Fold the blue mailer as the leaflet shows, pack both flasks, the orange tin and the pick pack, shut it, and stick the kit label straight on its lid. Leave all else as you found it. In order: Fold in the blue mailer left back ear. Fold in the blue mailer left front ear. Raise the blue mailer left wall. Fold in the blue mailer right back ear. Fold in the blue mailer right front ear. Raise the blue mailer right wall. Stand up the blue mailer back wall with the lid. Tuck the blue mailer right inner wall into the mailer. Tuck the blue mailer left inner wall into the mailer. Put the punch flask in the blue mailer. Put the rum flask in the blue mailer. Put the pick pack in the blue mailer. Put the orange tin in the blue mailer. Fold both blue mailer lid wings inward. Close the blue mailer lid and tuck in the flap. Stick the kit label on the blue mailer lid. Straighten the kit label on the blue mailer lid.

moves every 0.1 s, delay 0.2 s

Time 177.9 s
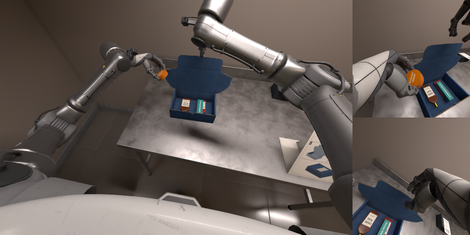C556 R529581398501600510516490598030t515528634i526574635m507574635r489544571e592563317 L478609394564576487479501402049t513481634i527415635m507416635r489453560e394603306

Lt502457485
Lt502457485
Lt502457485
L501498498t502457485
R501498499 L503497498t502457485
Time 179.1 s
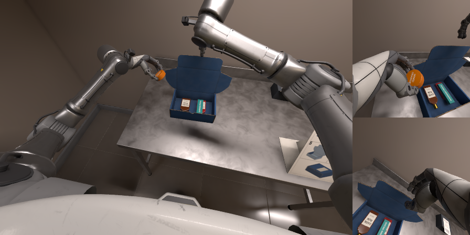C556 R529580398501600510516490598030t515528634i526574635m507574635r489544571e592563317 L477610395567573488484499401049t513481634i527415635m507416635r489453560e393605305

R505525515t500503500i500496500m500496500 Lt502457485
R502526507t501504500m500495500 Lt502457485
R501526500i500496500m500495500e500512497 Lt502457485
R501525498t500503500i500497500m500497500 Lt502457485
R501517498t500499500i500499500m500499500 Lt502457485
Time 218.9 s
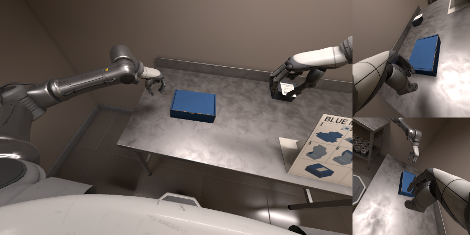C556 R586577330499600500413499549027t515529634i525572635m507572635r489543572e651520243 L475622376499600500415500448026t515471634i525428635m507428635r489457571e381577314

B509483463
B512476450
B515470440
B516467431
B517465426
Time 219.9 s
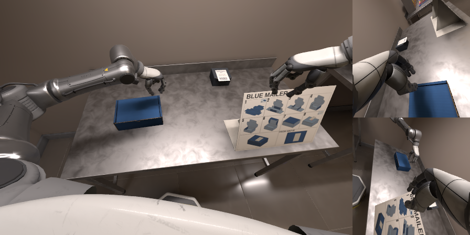C556 R586577330499600500413499549027t515529634i525572635m507572635r489543572e651520243 L475622376499600500414500448026t515471634i525428635m507428635r489457571e380577313

B510482461
L496499499 B506489475
hold
hold
hold
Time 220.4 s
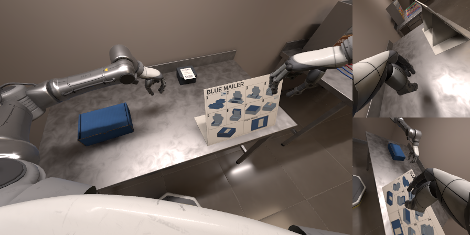C556 R586577330499600500413499549027t515529634i525572635m507572635r489543572e650520243 L474622376499600500414499448026t515471634i525428635m507428635r489457571e379577313

hold
hold
hold
hold
hold
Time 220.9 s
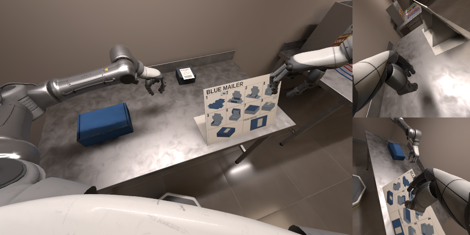C555 R587577330499600500413499549027t515529634i525572635m507572635r489543572e651520243 L475622376499600500415500448026t515471634i525428635m507428635r489457571e381577314

hold
L499500500
L500502503503503501500
L502505508506506503500
L503508514510510505500
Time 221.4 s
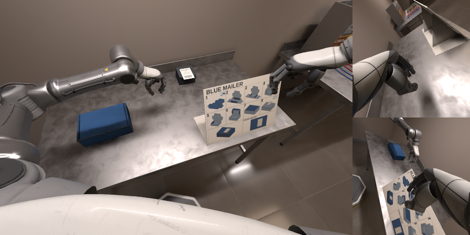C555 R587577330499600500413499549027t515529634i525572635m507572635r489543572e651520243 L475622376499600500415500448026t515471634i525428635m507428635r489457571e381577314

L503511520515514508500e513508508
L504514525519518511500e517511509
L506517529522522514500e519511510
L508517532525526516500e522511511
L510517534527529519500e524512511
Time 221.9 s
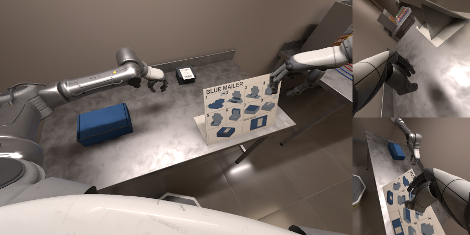C555 R586577330499600500413499549027t515529634i525572635m507572635r489543572e651520243 L476627386490597522406498467026t515471634i525428635m507428635r489457571e386580317

L513516535529531523500e527512512
L516515535531533526500e529513512
L520512533531535528500e529512511
L524509530531536529500e530511511
L527506526530535530500e530510509
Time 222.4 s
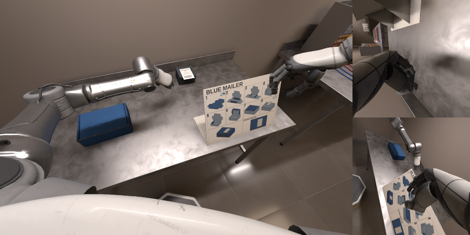C556 R586577330499600500413499549027t515529634i525572635m507572635r489543572e651520243 L482635407484568571407466511026t515471634i525428635m507428635r489457571e398585323

L530504521529534531500e530509508
L531502516528533530500e528508507
L530501511525530528500e525507506
L528501507522526525500e523506505
L526501503519523522500e521505504
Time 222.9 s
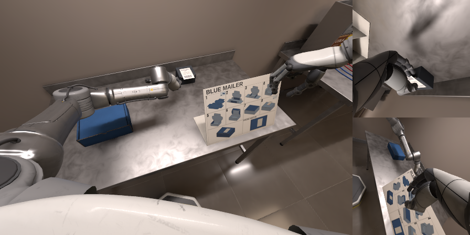C556 R586577330499600500413499549027t515529634i525572635m507572635r489543572e651520243 L498637421515521597455415526026t515471634i525428635m507428635r489457571e413590328

L521500501515518518500e517503503
L515500500511513513500e513502502
L509500499507508508500e509502501
L503499499e505501500
Le503501500
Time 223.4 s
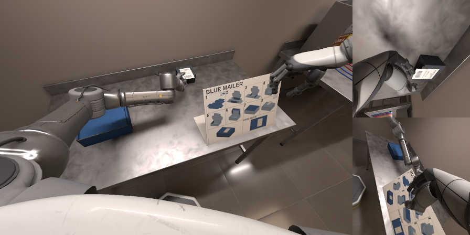C556 R586577330499600500413499549027t515529634i525572635m507572635r489543572e651520243 L512637423547503588496400506026t515471634i525428635m507428635r489457571e421591329

hold
hold
L498511501500501500500
L498522504t501496500i500503500m500504500
L499527508500501500500t500497500i501500500m500501500r500500499
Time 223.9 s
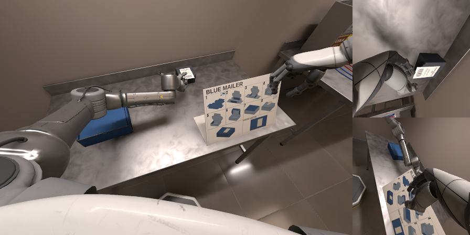C556 R586577330499600500413499549027t515529634i525572635m507572635r489543572e651520243 L513637423549502587499400503026t515471634i525428635m507428635r489457571e422592329

L502523512t500494499i500502500m499503500r500500497
L506516515500501500500t500499500m500501500r499500500
L508508517t500499500i499500500m500501500r500500501
L508502516t500496499i500502499m500502499r500500499
L507500512t500501500i500501500m500501500r501500501
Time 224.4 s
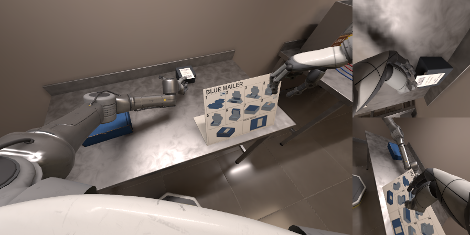C556 R586577330499600500413499549027t515529634i525572635m507572635r489543572e651520243 L515649430551502586499400503019t516466634i525430635m507431635r489457570e430597328

L503499506t500499500r501500500
Lt500497499i500501500m500502500r500499498
Lt500495499r500500497
Lt500501501i500501501m500501501r499500501
Lt500500502i500502501m500503501
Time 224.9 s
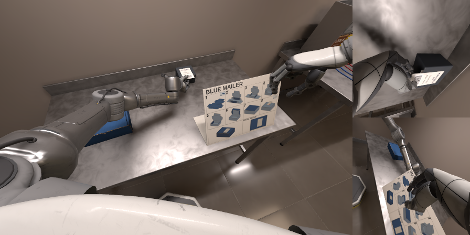C556 R586577330499600500413499549027t515529634i525572635m507572635r489543572e651520243 L517649434551502586499400503015t516464633i525432635m507433635r490456569e438595330

L500499499i500503500m500504500r500500503
Lt501496501i500506500m500505500
Lt501495500i500505500m500505500
Lt501494500i500505500m500505500
Lt501494500i500506500m500505500
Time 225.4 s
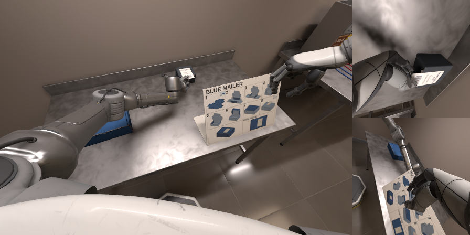C556 R586577330499600500413499549027t515529634i525572635m507572635r489543572e651520243 L517649434551503586499400503008t516462635i525436636m507438635r489456572e438595330

Lt501495500i500505500m500505500
Lt500499500i500505500
Lt501495498i500501499m500502499r500500499
Lt501491496i499501498m500503497r500500497
Lt501491497
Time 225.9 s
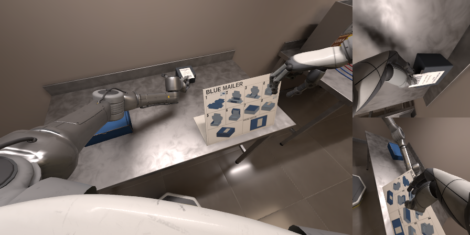C556 R586577330499600500413499549027t515529634i525572635m507572635r489543572e651520243 L517649434551503586499400503000t517458635i526444636m507443636r489456572e438595330

Lt501491497i499503499m499505498r500500497
L498498498t501491498i500503500r500500497
L499496498498501499500t501492498r500500497
L499493497497501499500t501491498r500500497
L499491497497500499500
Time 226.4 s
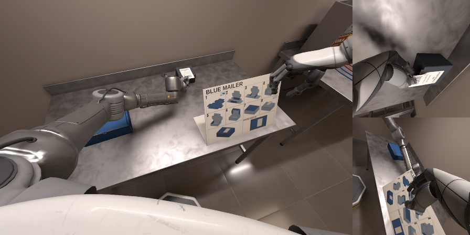C556 R586577330499600500413499549027t515529634i525572635m507572635r489543572e651520243 L517649434551503586499400504000t517456635i525444635m507443636r489456567e438595330

L500490497497500499500t500492497r500499497
L500487496497500499500
L499483497497500499500
L498481498t500492498i499504499r500499499
L499482499498500500500t500492498
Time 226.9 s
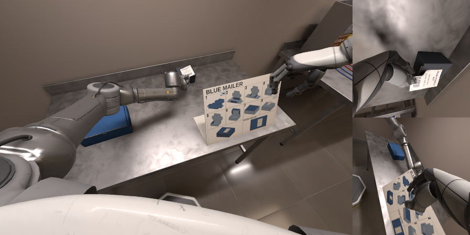C556 R586577330499600500413499549027t515529634i525572635m507572635r489543572e651520243 L518644433551507586497400509000t518455635i526443635m506445635r489455563e435590333

L499481500498500500500t500492498
L499478501t500492497i499504498
L498478502t500492497
L498479502t500492497
L499487500t500492498e501496502
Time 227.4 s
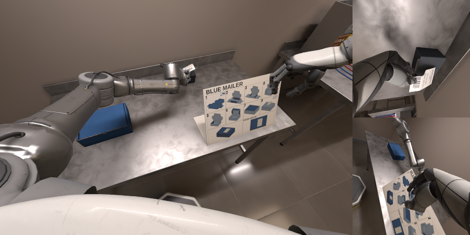C556 R586577330499600500413499549027t515529634i525572635m507572635r489543572e651520243 L517635434551509585497401512000t518455635i525443635m506444635r489455562e431582336

Lt500492498
Lt500492498
Lt500492497
Lt499493497
Lt499493497 B497503507
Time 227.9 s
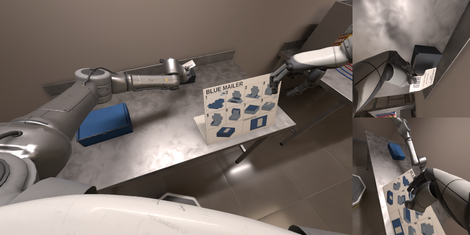C556 R586577330499600500413499549027t515529634i525572635m507572635r489543572e651520243 L517630434551509585497401512000t518455635i526443635m506444635r489455562e430579337

Lt499493498 B491509520
L496498499t499492498m500503499 B483516535
Lt499492498 B477522549
Lt499492498 B472526560
Lt499492497m500503498 B468530568
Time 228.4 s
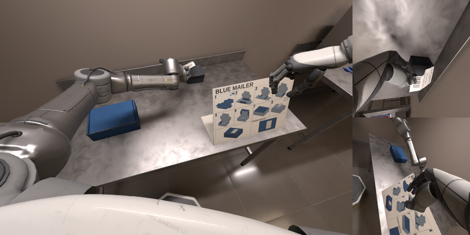C556 R585577330499600500413499549027t515529634i525572635m507572635r489543572e651520240 L516630434551509586498401512000t518455635i526443635m506444635r489455562e431578338

Lt499492497 B465532573
Lt499493497 B464532575
Lt499493497 B465531574
Lt499493498 B467530569
Lt499492498 B471527561
